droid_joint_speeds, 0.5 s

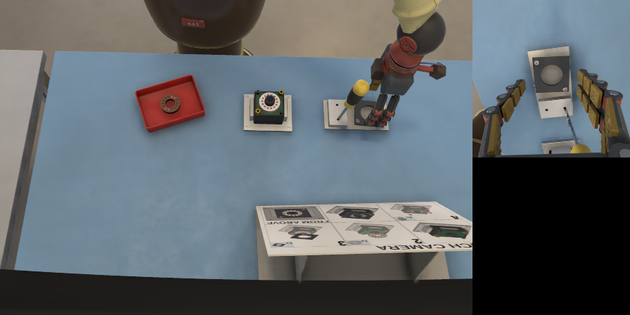R joints -53 27 38 80 0 35 141, 392 475 68, 0 0 -100, 100 3 0, 85. Torso joints 327. Base. Camera 934 202 1029, -35 -3 -94, -13 99 1

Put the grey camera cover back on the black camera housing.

[0.00, 0.10, 0.03, -0.05, 0.00, -0.08, 0.00, 0.36, 0.000, 0.000, 0.000, 0.000]
